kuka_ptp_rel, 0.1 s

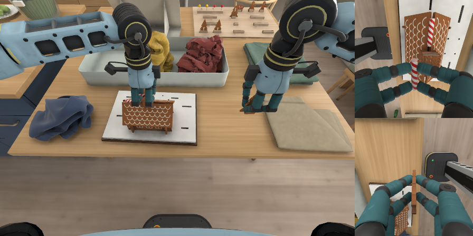R joints 97 57 -81 120 -80 101 64, 399 -199 244, 0 -1 -100, -100 0 0, 0, tips 19 -7 131, 19 9 130, -19 9 130, -19 -7 131. L joints 100 32 -97 98 -81 88 63, 467 94 190, -1 1 -100, 100 -4 -1, 5, tips 19 11 109, 19 -10 109, -19 -10 109, -19 12 109. Torso joints 730. Base. Head 0 55. Camera 126 -1 579, 57 0 -82, 0 -100 0

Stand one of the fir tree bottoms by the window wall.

R: PTP_REL {A1 0.01, A2 -0.04, A3 0.00, A4 0.01, A5 0.01, A6 0.01, A7 0.06}
L: PTP_REL {A1 -1.35, A2 -1.90, A3 -0.59, A4 -2.30, A5 -0.91, A6 -1.14, A7 -0.39}
L: GRIP(0.0)
